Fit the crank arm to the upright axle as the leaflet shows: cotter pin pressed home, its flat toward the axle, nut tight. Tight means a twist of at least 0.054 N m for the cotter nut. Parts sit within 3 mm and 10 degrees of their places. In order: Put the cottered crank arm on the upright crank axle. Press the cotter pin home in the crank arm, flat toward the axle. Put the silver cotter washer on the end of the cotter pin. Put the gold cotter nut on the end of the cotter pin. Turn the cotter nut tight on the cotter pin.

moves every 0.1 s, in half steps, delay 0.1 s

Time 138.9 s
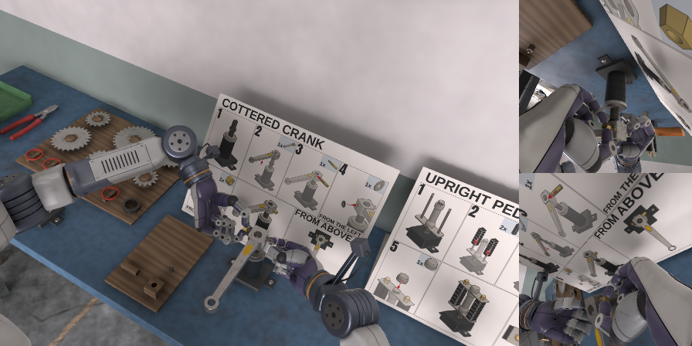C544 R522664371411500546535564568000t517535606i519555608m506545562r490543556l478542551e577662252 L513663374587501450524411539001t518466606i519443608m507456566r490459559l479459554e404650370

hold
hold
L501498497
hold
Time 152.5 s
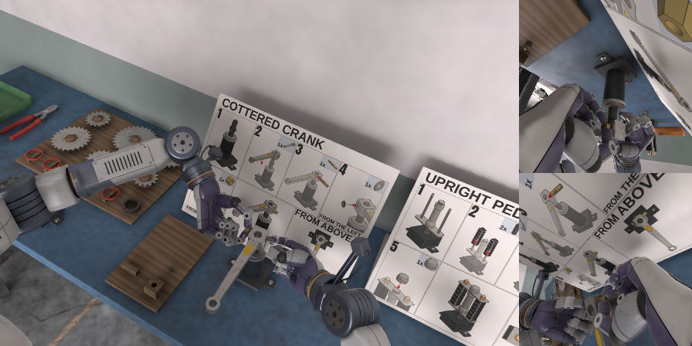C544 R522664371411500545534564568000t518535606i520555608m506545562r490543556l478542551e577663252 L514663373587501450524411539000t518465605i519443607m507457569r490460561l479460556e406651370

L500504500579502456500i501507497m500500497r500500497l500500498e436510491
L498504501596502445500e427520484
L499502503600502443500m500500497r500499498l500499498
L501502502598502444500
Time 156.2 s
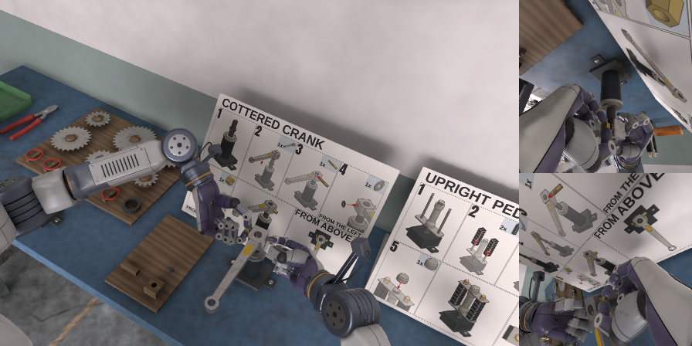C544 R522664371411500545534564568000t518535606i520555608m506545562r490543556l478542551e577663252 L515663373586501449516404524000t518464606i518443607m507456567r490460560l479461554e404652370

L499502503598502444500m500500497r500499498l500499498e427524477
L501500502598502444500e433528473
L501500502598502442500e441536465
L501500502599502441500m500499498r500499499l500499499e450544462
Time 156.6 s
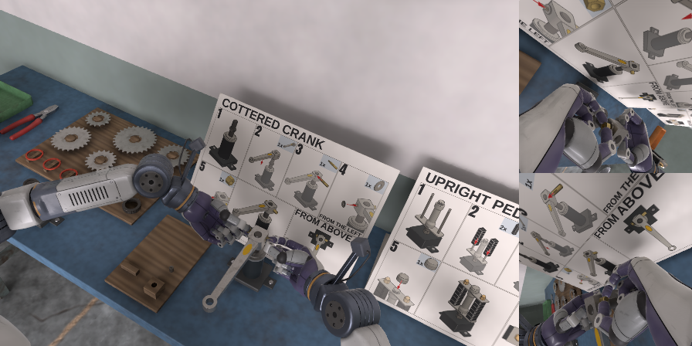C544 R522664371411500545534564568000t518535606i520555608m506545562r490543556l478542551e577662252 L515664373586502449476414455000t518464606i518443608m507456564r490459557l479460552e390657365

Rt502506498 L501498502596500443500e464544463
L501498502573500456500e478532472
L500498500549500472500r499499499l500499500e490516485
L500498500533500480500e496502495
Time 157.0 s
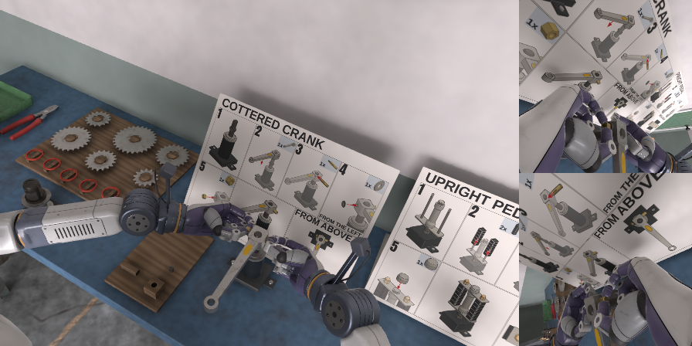C544 R522664371411500545534564568000t518535607i520555608m506545562r490543556l478542551e577663252 L515664374586503449453467418000t518464606i518443608m507455563r490458557l478459551e382666358

L502498499528500483500e495490504
L504496499528502483500
L502496499528500483500
L499498503526500485500t500496498i501505498
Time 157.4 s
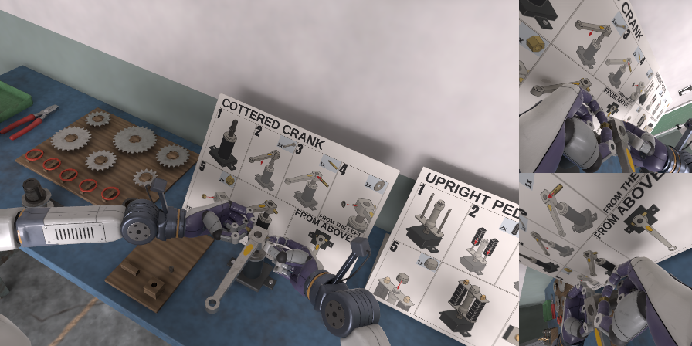C544 R522664371411500545534564568000t519535607i520555608m506545562r490543556l478542551e577662252 L515664374586502449450492414000t517464606i519443607m507455563r490458556l478458551e381662360

L498500501516500492500t500498500i500501500
L498500501502500499500t501501500i500498500
L499502498486500508500t501503500i500496500
L502500495475502514500t501504501i500496500e499562464
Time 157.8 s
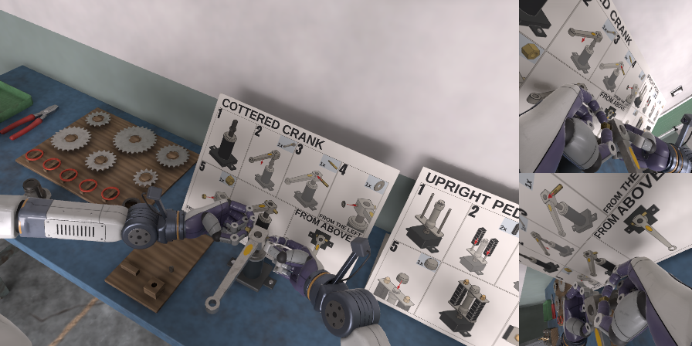C544 R522664371411500545534564568000t519535607i520555608m506545562r490543556l478542551e577663252 L515664374586502450450501413002t517466607i518442608m507455562r490458556l478458551e381655364

L501500497472500515500e504576455
L496502501472498517500t500501500i499498500m500501504r500502502l500501501e505552468
L497500503471498518500m500501506r500502506l501502505e505522485
L499500498470498516500m500500506r500500505l500501503
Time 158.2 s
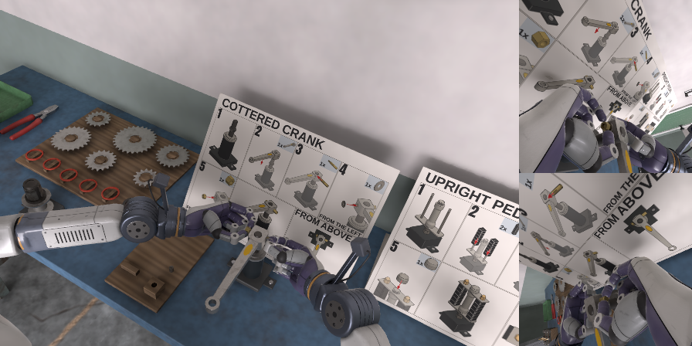C544 R522664371411500545534564568000t519535607i520555608m506545562r490543556l478542551e577663252 L515664374586502450451477416007t518469607i518438608m507456565r490459557l478459552e381666357

L499500498461498522500m500500506r500500503l501501505
L499500498437500538500m500500506r500500502l501501504
L499498498414500549500m500500502r500500502
L499498496404498555500m500500502r500500502l500500502
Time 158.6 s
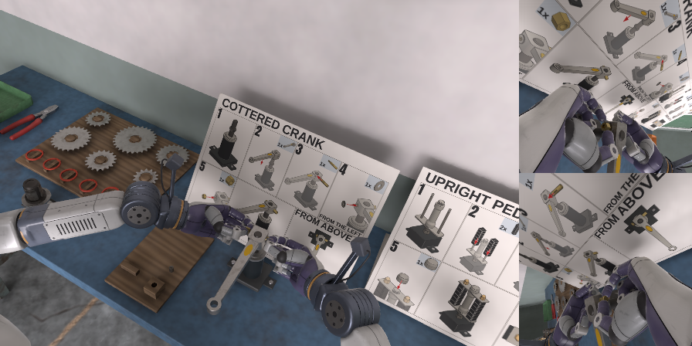C544 R522664371411500545534564568000t519535607i520555608m506545562r490543556l478542551e577662252 L515664374586502450461438432007t518469607i518437608m507457573r490459562l479461558e384666358

L499498496401498559500r500500502l500500501
L499496498402500558500r500500502
L500496500402500556500t500495500i501505500r500501502
L500496500400500557500
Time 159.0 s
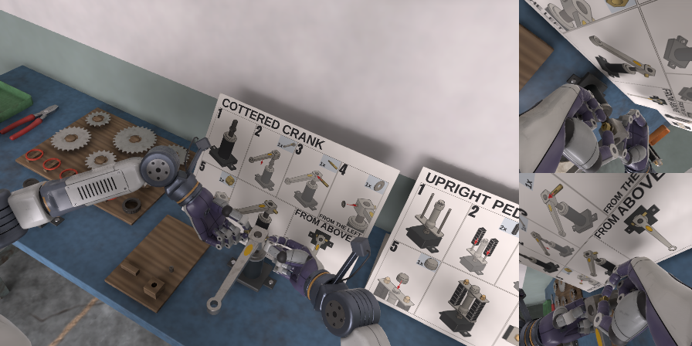C544 R522664371411500545534564568000t519535607i520555608m506545562r490543556l478542551e577662252 L514663373587501450498400494007t518469607i518438608m507457574r490459565l479461559e394658366

L499496498416500548500i501505500
L499496498455500527500t500502500i501505500
Lt500500499i500502499
Lt500497497i500504497m500500498r500499498l500500498
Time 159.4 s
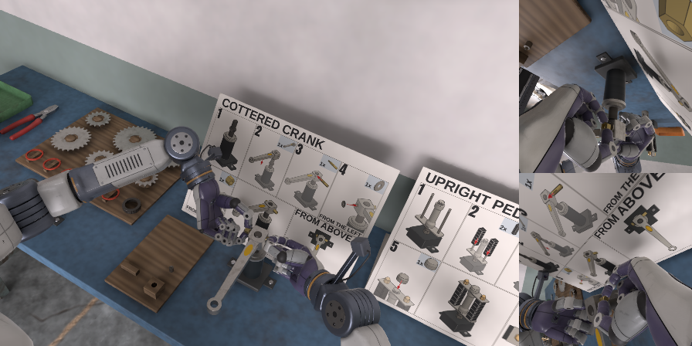C544 R522664371411500545534564568000t519535607i520555608m506545562r490543556l478542551e577662252 L514663373587501450524412540002t518467607i519443609m507457574r490460566l479461559e407654369

Lt501494496i501505496m500500497r500500497
L500500500m500500497r500500497l501500497
L500502500521502487500t500494498i501507497m500500497r500500497
L500504500560502466500t500494498m500500497r500500497l501499498
L498504501590502450500m500500497r500500497l500500498
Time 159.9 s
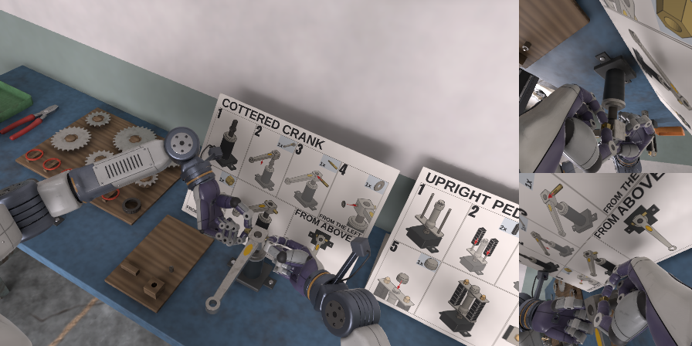C544 R522664371411500545534564568000t519535607i520555608m506545562r490543556l478542551e577662252 L515663373586501450522409535000t518465605i519443607m507456570r490460562l479461556e406654369

L498502501598502444500m500500497r500500497l500500498e425524480
L501500502599502441500e429530472
L501500502599502441500m500500497r500499497l500499498e437538465
L501500502599500441500e447544459
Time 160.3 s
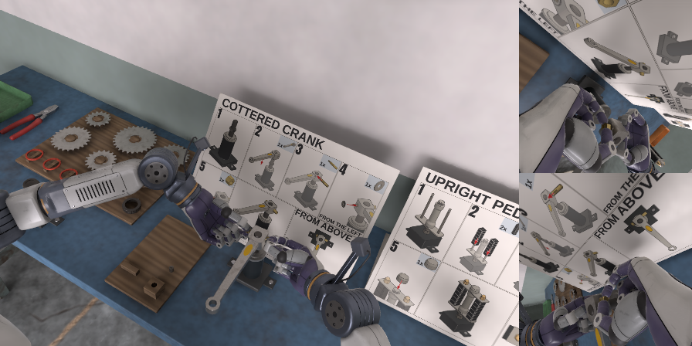C544 R522664371411500545534564568000t519535607i520555608m506545562r490543556l478542551e577662252 L515664373586502449484406469000t518465606i519444608m507456566r490460559l479460554e392660365

L501500502599500441500
L500498500584502452500m500499498r500499499l500499499
L500498500556500467500
L502500499534500478500
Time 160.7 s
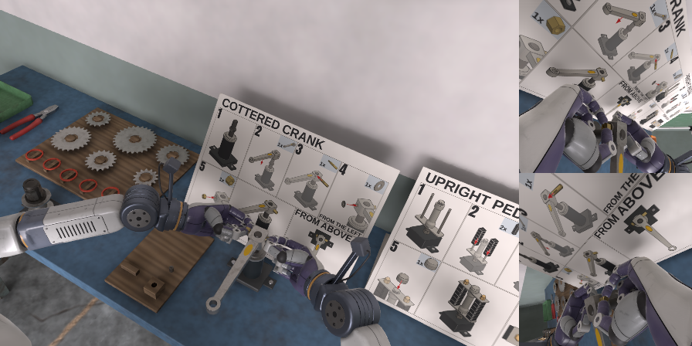C544 R522664371411500545534564568000t519535607i520555608m506545562r490543556l478542551e577662252 L515664374586503449454460421001t518465606i519444608m507456564r490459557l478459552e383668357

L502498499528500483500r500499499
L501498497526500483500
L501498497526502483500
L504498499528502485500
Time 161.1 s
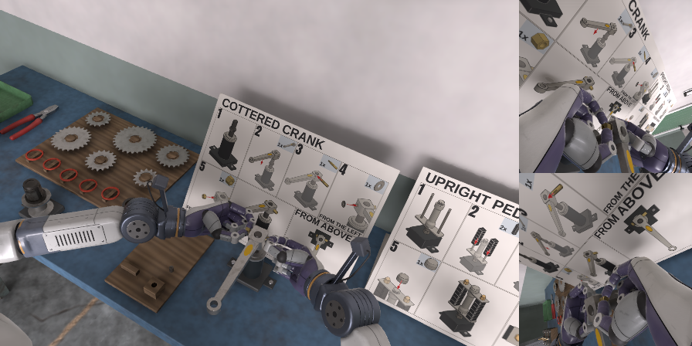C544 R522664371411500545534564568000t519535607i520555608m506545562r490543556l478542551e577662252 L515664374586503450450486414001t518465606i518443608m507455563r490458556l478458551e382668356

L501500502523500487500t501497499i501504499
L499500498508500493500t501500500i500500501
L501500497496498501500t501502500i500498500
L500498496487500510500t500505501i499496500e484438547
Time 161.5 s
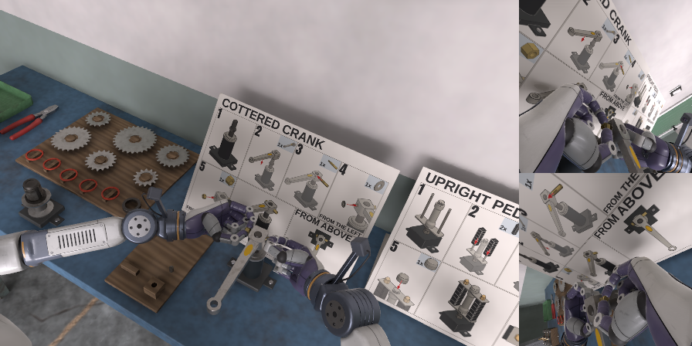C544 R522664371411500545534564568000t519535607i520555608m506545562r490543556l478542551e577663252 L515664374586502449449503414001t518466606i519443608m507455563r490458556l478458551e383674352

L499498496479500513500e491462527
L499500498475500514500t500501500
L500502500474498515500i500499500
L498500501475498514500i500498499m500500502r500501502l500501501
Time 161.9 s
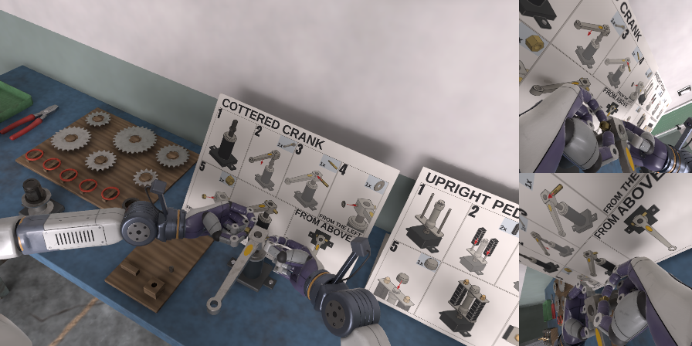C544 R522664371411500545534564568000t519535607i520555608m506545562r490543556l478542551e577663252 L515664373586502449450487414008t518470607i518439608m507455563r490458556l478458551e382667357

L498500501477500513500i500498500m500501506r500503503l500501504
L498500501477500513500r500501506l500501503
L500500500465500520500m499500506r500501504l501502503
L499498498437500536500m499500506r500500503l501502503
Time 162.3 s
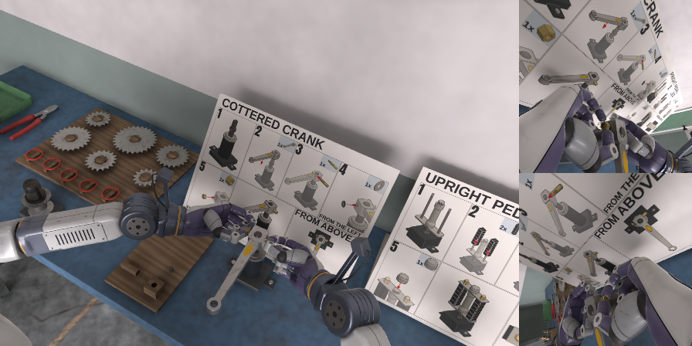C544 R522664371411500545534564568000t519535607i520555608m506545562r490543556l478542551e577663252 L515664373586502450453467418007t518469606i518437608m507456568r490460560l478460554e383669356

L499496498414498549500r500500502l501501503
L499498496406498556500r500500502
L499498496404500557500r500500502l500500502
L499496496401500559500r500500502
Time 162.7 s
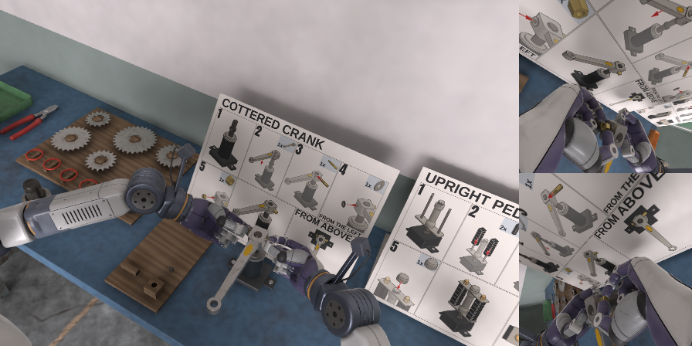C544 R522664371411500545534564568000t519535607i520555608m506545562r490543556l478542551e577663252 L515664373587501450473417451007t518469606i518437608m506457573r490460564l479461558e389664361

L499494498402500556500t499495500i500505500m500500501r500500502l500500502
L502494499402498556500
L502496499416500548500t500496500i501506500
L501498497455502527500t501503500i501506500
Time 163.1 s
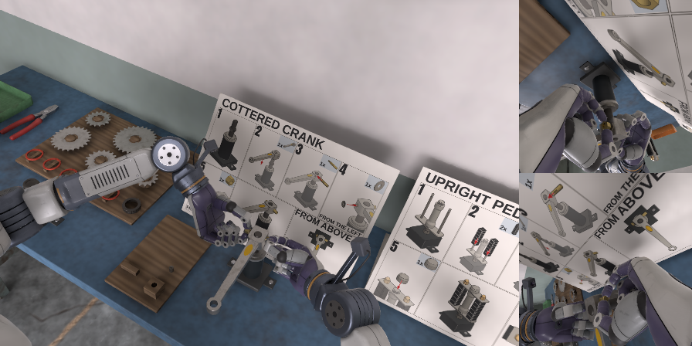C544 R522664371411500545534564568000t519535607i520555608m506545562r490543556l478542551e577663252 L514663373587501450513403521002t517466607i518440608m506457574r490460566l479461560e403656368

L499500498484500508500t501501499i501502498
L500498500498500501500t501497498i501503497m500500498r500499498l500499498
Lt501494497i501505496m500500497r500500497l501500497
Lm500500497r500500497l501500497
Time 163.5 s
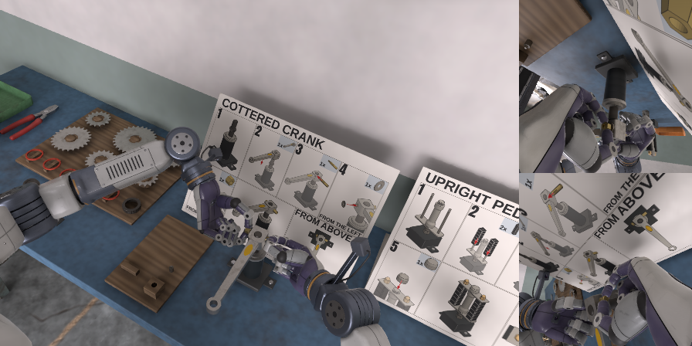C544 R522664371411500545534564568000t519535607i520555608m506545562r490543556l478542551e577663252 L514663373587501450525412540002t518466606i519443608m506457574r490460566l479461559e408655368

L500500500t500494498i500507497m500500497r500500497l501500497
Li501507497m500500497r500500497
Lm500500497r500500497l500500498
L500502500525500486500m500500497r500500497l500500498
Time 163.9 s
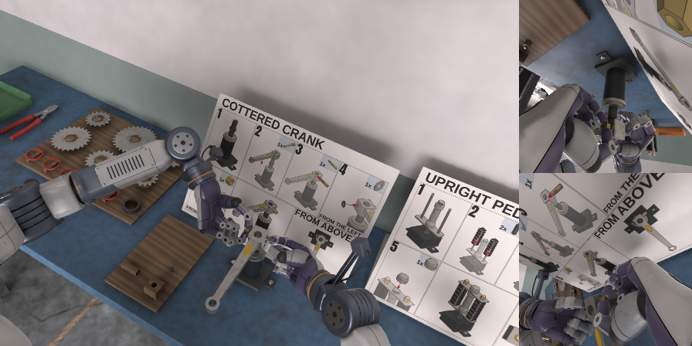C544 R522664371411500545534564568000t519535607i520555608m506545562r490543556l478542551e577663252 L515663373586501450524412540000t518465606i519444607m506457570r490460561l480461556e408655368

L500502500565500464500t501494497m500500497l500500498
L500502500591502447500m500500497r500499497l500499498
L498502501598502442500
L501502502598502444500m500499498l500499499e431532471
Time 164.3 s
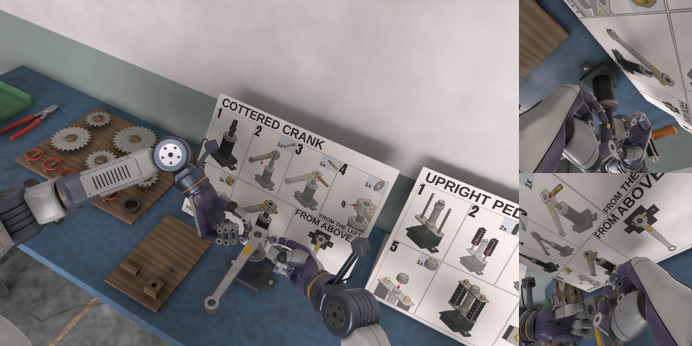C544 R522664371411500545534564568000t519535607i520555608m506545562r490543556l478542551e577663252 L515663373586501450503400502000t518465606i519444608m506456566r491460558l479461553e400658366

Rt501506496 L501500502598502444500m500499498r499499499l500499499e439534466
L501500502599502441500e449542458
L501500502598502442500e458546454
L500498500579500454500m500499499r500499499l500499499e473534465
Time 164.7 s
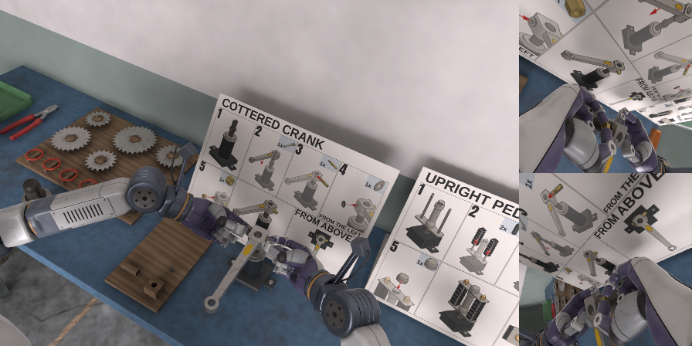C544 R522664371411500545534564568000t519535606i520555608m506545562r490543556l478542551e577662252 L515664373586502449464431437000t518465606i519444607m506455563r490458557l479459552e387666359

L500498500548498470500
L500498500529500482500
L500500500525500486500
L502498499522500485500
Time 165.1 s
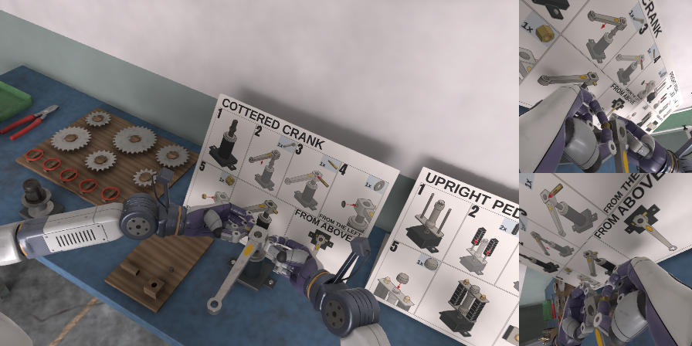C544 R522664371411500545534564568000t519535606i520555608m506545562r490543556l478542551e577662252 L515664373586503449452473417001t518465606i519444607m506455562r490458556l478458551e383670354

L501498497522500485500e493478516
L499498498523502487500e493470520
L502500499523500489500e502502499
L500500500520500490500t501496498i500504498e511536474
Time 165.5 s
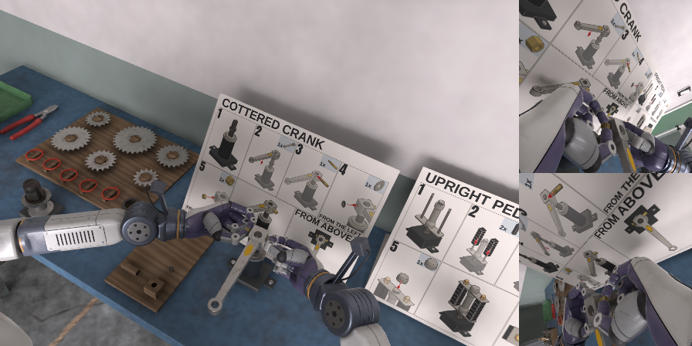C544 R522664371411500545534564568000t519535606i520555608m506545562r490543556l478542551e577662252 L515664374586502449449493414001t517465606i519444607m506455562r490458556l478458551e382667357

L500500500509500494500t500499500i500501500e507528480
L503498497497500499500t500501500i500499500e500486511
L505498496490500506500t500503500i500496500e489424554
L504498494483502511500t500504501e490378577
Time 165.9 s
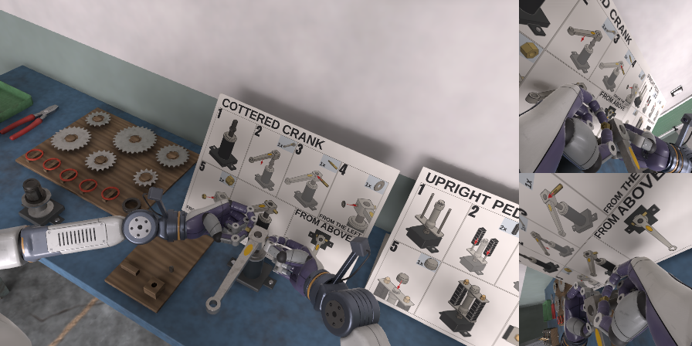C544 R522664371411500545534564568000t519535606i520555608m506545562r490543556l478542551e577662252 L515664374586502450450501414002t517466606i519443608m506455562r490458556l478458551e383670355

L497500499479500513500e496368572
L496504501477498513500t500500499i500498501e503390552
L497504503478500515500t500499499e509416533
L498502501478500515500i499498500m500501504r500500503l500501503
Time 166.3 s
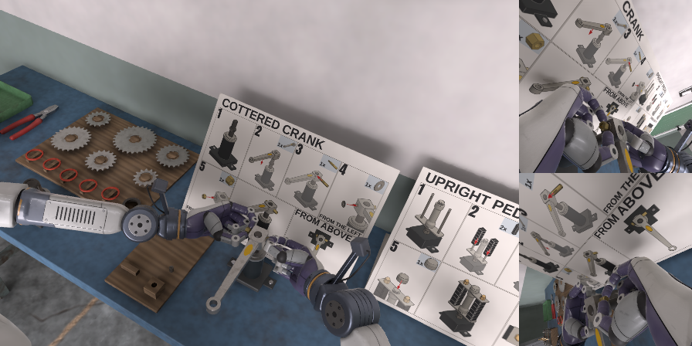C544 R522664371411500545534564568000t519535606i520555608m506545562r490543556l478542551e577663252 L516664373586502450451485414007t517469607i519440607m506455562r490458556l478458551e382646368

L497500499479500513500m500501506r500501504
L499500498479500513500m500500506r500502507l501502506
L500500500472500517500m500500506l500501503
L501498497453500527500m500500502r500500504l500500503
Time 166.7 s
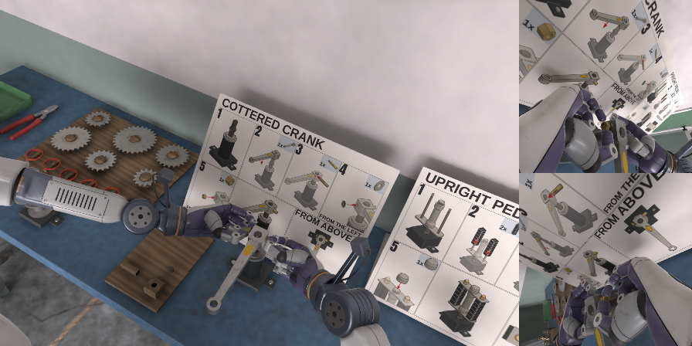C544 R522664371411500545534564568000t519535606i520555608m506545562r490543556l478542551e577662252 L515664373586502450453467418007t517468606i518438607m506456568r490459560l478460555e384633372

L499498496436500538500m500500502r500500502l500500502
L499496496423500545500m500500502r500500502e540388508
L497496499411498552500l501501502e536428503
L498498501404498557500m500500502r500500501e534480504
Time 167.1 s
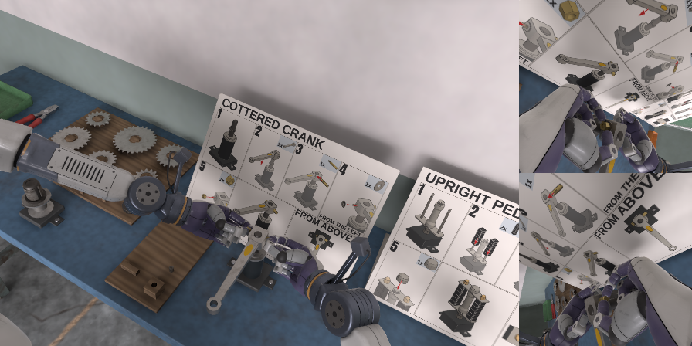C544 R522664371411500545534564568000t519535606i520555608m506545562r490543556l478542551e577662252 L515664373586501449467425443007t517468606i518437607m506456571r490460565l478460558e390612375

L500498500402500558500t500499500m500501502r500500501e533524506
Re500502500 L501498497401500559500t500495500i500504500e544558508
Re500500500 L501496497402500558500m500500501e554576507
L499498498426500542500i500505500e546566503
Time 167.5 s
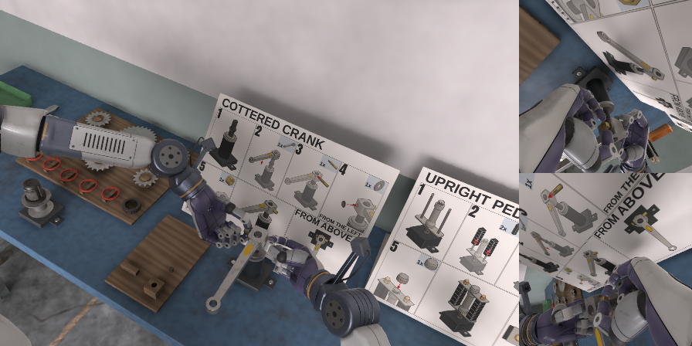C544 R522664371411500545534564568000t519535606i520555608m506545562r490543556l478542551e577663252 L515663373587501450506400508005t517467606i518438607m506457574r490460566l479461559e398614376

L499500498464500518500t500503500i500501500
L499502498t501500499i501502499m500500499r500500499
Lt501497497i501504497m500500497r500500497l500500498
Lt501494497i501505497
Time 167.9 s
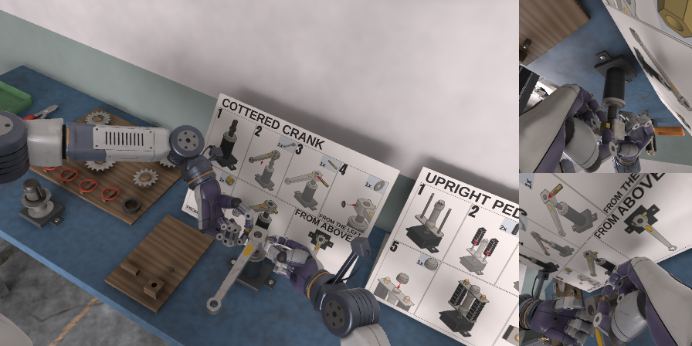C544 R522664371411500545534564568000t519535606i520555608m506545562r490543556l478542551e577663252 L515663373587501450524412540002t517466606i518441608m506456574r490460566l479461559e403622377

Lm500500497r500500497l501500497
Lt501495498i501505498m500500497r500500497
L498502501m500500497r500500497l501500498
Lt500495498i501506498m500500497r500500497l500500498
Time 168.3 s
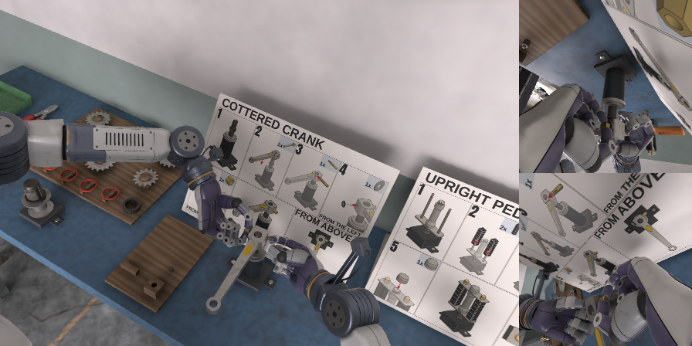C544 R522664371411500545534564568000t519535606i520555608m506545562r490543556l478542551e577663252 L515663373587501450524412540000t518464605i519443607m506456569r490460562l480461556e404622377

Lt500494498m500500497r500500497l500500498
Lm500500497l500500498
Lm500500497r500499497l500499498
hold
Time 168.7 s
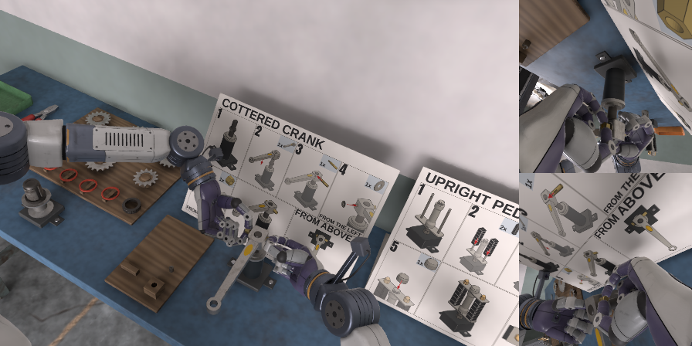C544 R522664371411500545534564568000t519535606i520555608m506545562r490543556l478542551e577663252 L515663373587501450524412540000t517465606i519443607m506456565r490460559l479461553e403622377

Lm500499498l500499499
hold
Lm500499499r499499499l500499499
hold
L500502500507502497500
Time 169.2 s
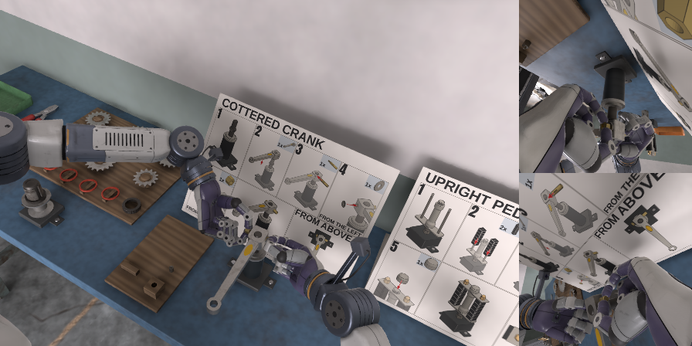C544 R522664371411500545534564568000t519535606i520555608m506545562r490543556l478542551e577663252 L515663373587501450524412540000t517465606i519443607m506455563r490458556l479459551e403622377

L500504500541502478500r500498499e464512497
L500504500577502457500e435516493
L498504501595502445500e427510490
L498504501596502445500e435504489
